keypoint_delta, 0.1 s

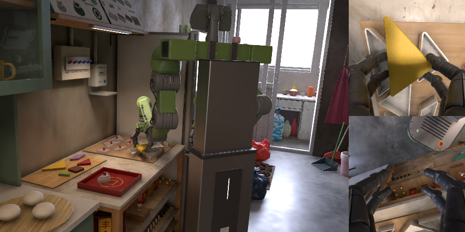R 167 507 1725, 0 100 0, -60 0 -80, 60, tips 18 -38 147, 18 37 147, -18 37 147, -18 -38 147. L -163 545 1747, -1 100 -1, -95 -1 32, 63, tips 19 40 146, 18 -40 146, -18 -40 146, -18 39 146. Base. Camera 616, 1 20 98, 100 -5 0

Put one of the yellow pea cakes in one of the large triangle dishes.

R500500500503500503497500496t500500500i500500500m500500500r500500500 L507500505516500498488499507t500490498i500516497m500516497r500483497 B500500500
